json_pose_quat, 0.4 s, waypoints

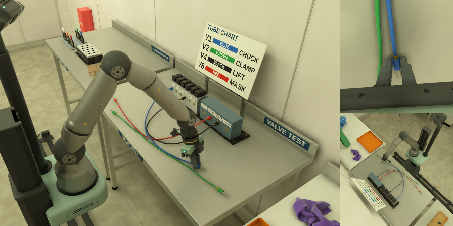R 495 -200 16, 10 -24 -97, 92 39 0, 15. Base. Camera -93 -887 907, 45 69 -57, 83 -55 0
{"arm": {"position": [0.495, -0.200, 0.016], "rotation": [0.109, 0.549, 0.826, -0.070], "gripper": 0.015}, "base": [0.000, 0.000, 0.000]}

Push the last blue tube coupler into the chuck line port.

{"arm": {"position": [0.495, -0.196, 0.023], "rotation": [0.110, 0.545, 0.828, -0.070], "gripper": 0.000}}
